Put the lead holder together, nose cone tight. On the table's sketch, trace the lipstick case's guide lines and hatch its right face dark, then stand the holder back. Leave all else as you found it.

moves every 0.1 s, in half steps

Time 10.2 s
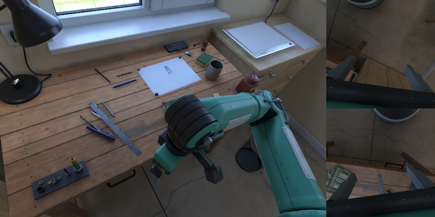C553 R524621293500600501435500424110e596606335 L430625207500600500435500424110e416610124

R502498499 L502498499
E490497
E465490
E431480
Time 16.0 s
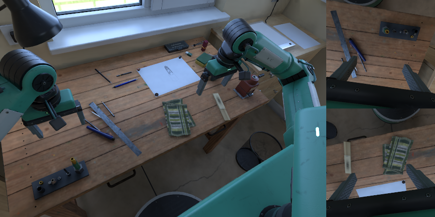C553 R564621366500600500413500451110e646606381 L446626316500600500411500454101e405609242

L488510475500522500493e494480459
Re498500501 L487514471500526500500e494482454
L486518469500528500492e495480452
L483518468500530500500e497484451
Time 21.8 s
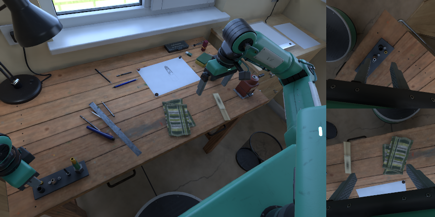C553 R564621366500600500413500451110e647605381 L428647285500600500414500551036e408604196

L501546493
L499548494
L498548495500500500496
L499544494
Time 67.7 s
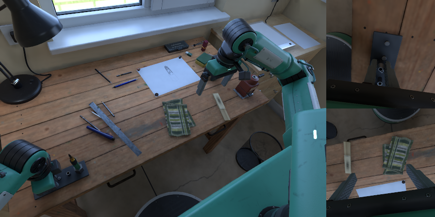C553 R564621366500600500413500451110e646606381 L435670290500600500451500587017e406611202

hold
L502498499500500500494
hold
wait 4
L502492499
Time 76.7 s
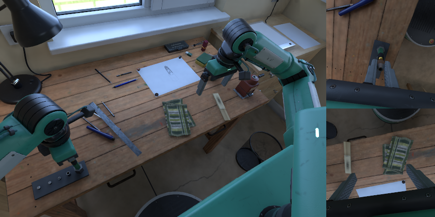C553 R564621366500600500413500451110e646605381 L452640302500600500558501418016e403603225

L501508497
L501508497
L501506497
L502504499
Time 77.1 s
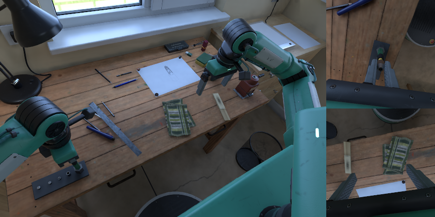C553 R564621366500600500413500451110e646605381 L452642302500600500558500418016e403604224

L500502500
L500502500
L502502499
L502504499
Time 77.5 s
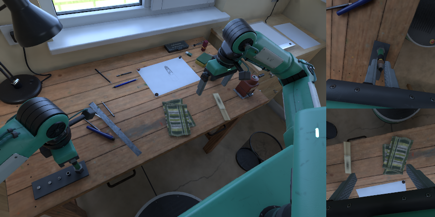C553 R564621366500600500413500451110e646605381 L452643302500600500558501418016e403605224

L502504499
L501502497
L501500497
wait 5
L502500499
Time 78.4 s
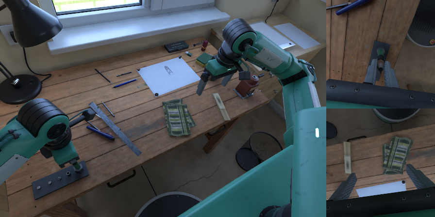C553 R564621366500600500413500451110e646605381 L452644302500600500558501418016e403605224

hold
L501500497
hold
hold
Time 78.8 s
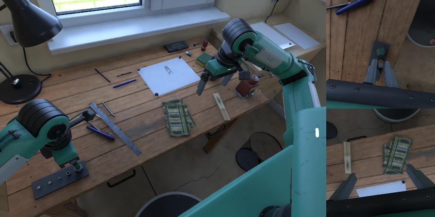C553 R564621366500600500413500451110e646605381 L452644302500600500558501418016e403605224

hold
L502500499
hold
L502502499
hold
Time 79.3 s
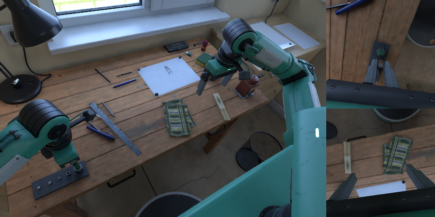C553 R564621366500600500413500451110e646605381 L452645302500600500558501418016e403605224

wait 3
L502500499
hold
L502502499
L500502500
hold
hold
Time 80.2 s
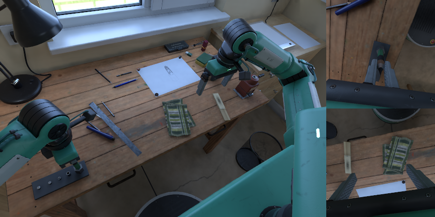C553 R564621366500600500413500451110e646605381 L452645302500600500558500418016e403605224

hold
L499502498501508502506
L499502498501516502500
L499502498500526500500
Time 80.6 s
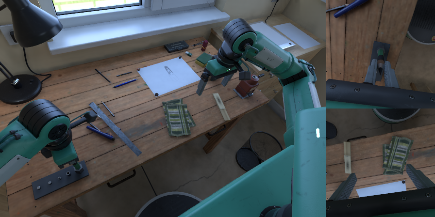C553 R564621366500600500413500451110e646605381 L452645302499600500551501414016e403605224

L499502498500532500500
L501502497500522500500
hold
L501502497500502500500
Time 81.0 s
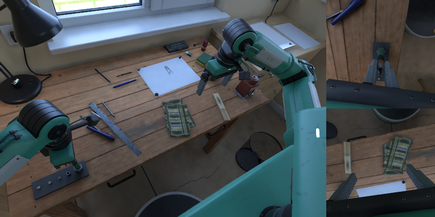C553 R564621366500600500413500451110e646605381 L452645302499600500540501408016e403606224

hold
L499502498500508500500
L499502498500544500500
L501502497500582500500e500498500
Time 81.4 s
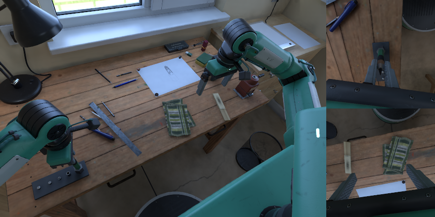C553 R564621366500600500413500451110e646605381 L452645302500600501519501402016e403606224

L501502497501602502500
L501502497501608502500
L502502499498608501500
L500502500498606501500
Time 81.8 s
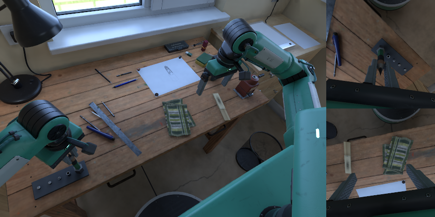C553 R564621366500600500413500451110e646605381 L452645302500600501444500417016e403606224

L500502500501606502500e501498502
L501502497501600502500
L501502497500564500500
hold
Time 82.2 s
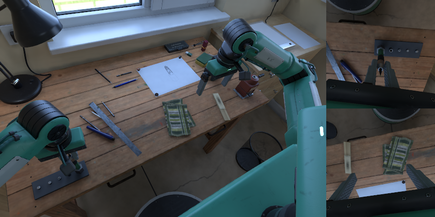C553 R564621366500600500413500451110e647605381 L452645302500600501408501460016e403606224

hold
hold
L501502497500544500500
L501502497501590502500
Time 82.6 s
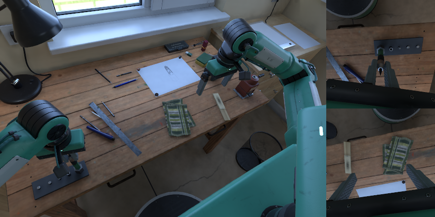C553 R564621366500600500413500451110e647605381 L452645301500600501402501482016e403606224

L502502499499608503500
L502502499499608503500
L501502497498608501500e499498503
L499502498500608500500
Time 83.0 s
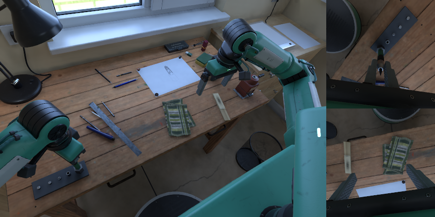C553 R564621366500600501413500451110e647605381 L452645301500600501418500558016e403607224

L499500498500608500500
L500500500501608502500
L502500499501608502500
L502500499501600502500e499498503
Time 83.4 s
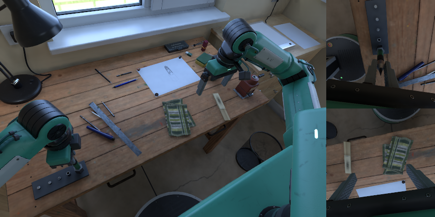C553 R564621366500600500413500451110e646606381 L452645302501600500484500599016e403608224

Re500500500 L500500500501562502500
L499500498500522500500e501500502
L501500497500504500500
hold
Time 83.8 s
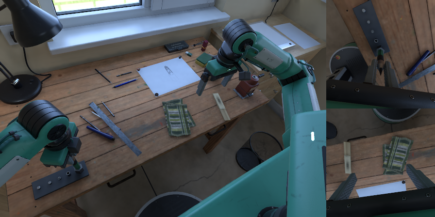C553 R564621366500600500413500451110e646606381 L452645302500600500504500600016e403607224

hold
hold
L502500499500542500500
L502500499500584500500
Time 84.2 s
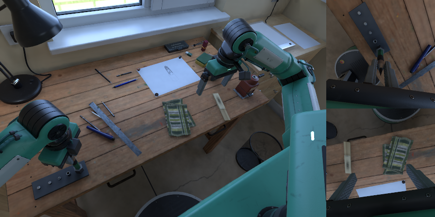C553 R564621366500600500413500451110e646606381 L452645302500600500524500597016e403607224

L500500500500600500500
L500500500501604502500
L502500499501604502500e500498500
L502500499501604502500
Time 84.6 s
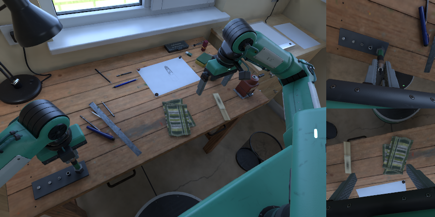C553 R564620366500600500413500451110e646605381 L452645302500600500585500553016e403608225

L501500497500602500500
L501500497500604500500
L500500500500604500500
L502498499500596500500
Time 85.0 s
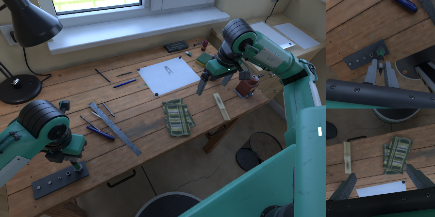C553 R564621366500600500413500451110e647605381 L452645302500600500598500480016e403609225

L502498499501560502500
L501498497501522502500
hold
L502498499500500500500
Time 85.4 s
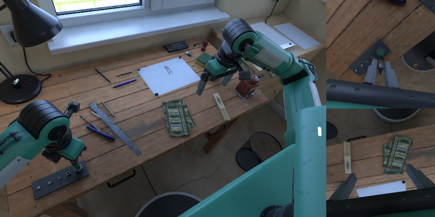C553 R564621366500600500413500451110e647605381 L452645302500600500593501463016e403609224

hold
hold
L499498498500500500515
L499498498500500500509
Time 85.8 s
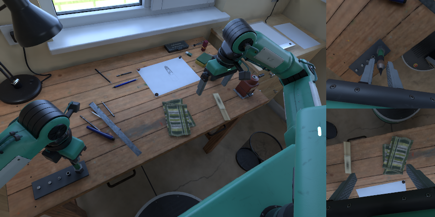C553 R564621366500600500413500451110e647605381 L452645302499600500593501463031e403609225

L502500499
L502500499500500500497
hold
L501498497500500500497
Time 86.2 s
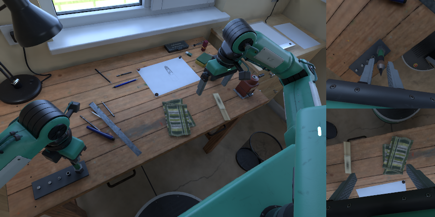C553 R564621366500600500413500451110e647605381 L452645302500600500593500463027e403609225

hold
L502498499
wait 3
L502500499
L502502499
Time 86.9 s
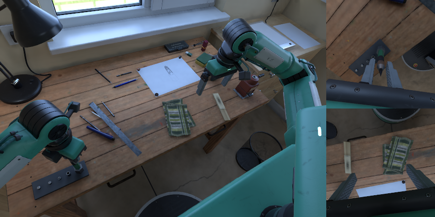C553 R564621366500600500413500451110e647605381 L452645302500600500593500463025e403609225

L501502497
hold
hold
hold
L502500499500454500500
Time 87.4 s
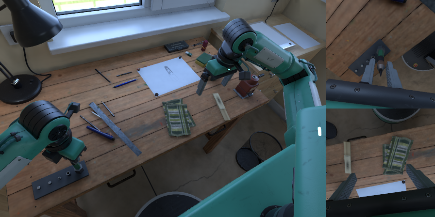C553 R564621366500600500413500451110e647605381 L452646302500600500593500463025e403609225

L502500499500408500500
L500498500502392499500
L499498498502390499500
L501498497500390500500e500494500
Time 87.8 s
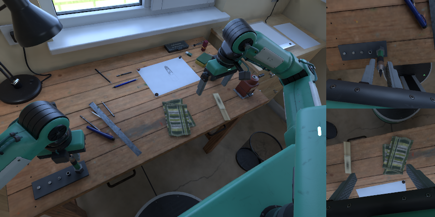C553 R564621366500600500413500451110e647605381 L452646302500600500594500535025e403610224

L502498499500390500500
L502498499500388500500
L502500499500392500500
L502498499500390500500
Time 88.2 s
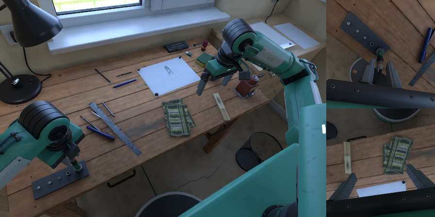C553 R564621366500600500413500451110e647604381 L452646302500600500539500592025e404609225

L501498497500390500500e498496501
L501498497500392500500
L502498499502392499500
L502498499501390497500
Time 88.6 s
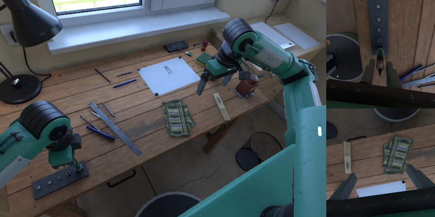C553 R564621366500600500413500451110e647605381 L452646302500600501460499592025e403609225

L502498499499388498500e500496500
Re498502501 L502498499500390500500
L502498499500392500500e498496501
L501500497500390500500
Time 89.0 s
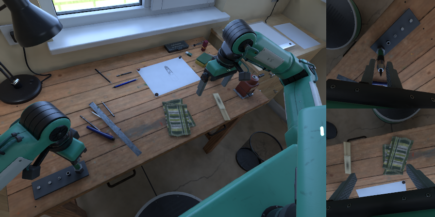C553 R564621366500600500413500451110e647605381 L452646301500600501405500533025e403609225

L499494498502390499500
L501502497502392499500
L501500497500390500500
L502500499499390498500e499494503
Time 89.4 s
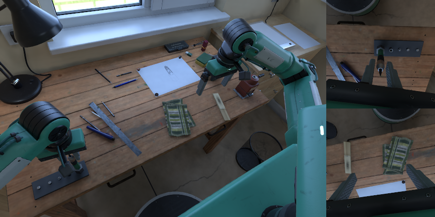C553 R564621366500600500413500451110e647605381 L452646301499600501411500454025e403608224

L502498499501390497500
L499496498500392500500
L501498497500390500500
L502500499500390500500
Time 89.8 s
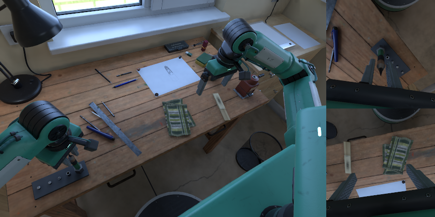C553 R564621366500600500413500451110e647605381 L452646302499600501473500404025e403608224

L502498499502390499500
L502498499502390499500e500494500
L501498497500396500500
L501498497500436500500
